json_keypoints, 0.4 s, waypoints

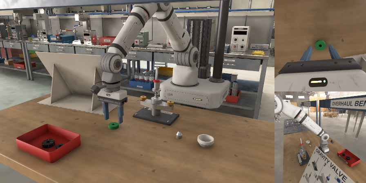R 632 -89 40, 0 0 -100, 1 -100 0, 58. Base. Camera 1275 421 420, -81 -50 -31, -52 85 -1
{"arm": {"points": [632.3, -88.9, 159.7, 632.0, -49.8, 39.7, 632.8, -128.0, 39.7]}, "base": [0.0, 0.0, 0.000]}

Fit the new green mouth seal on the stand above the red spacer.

{"arm": {"points": [632.0, -88.8, 134.2, 631.7, -49.7, 14.2, 632.5, -128.0, 14.2]}, "base": [0.2, 0.0, 0.000]}
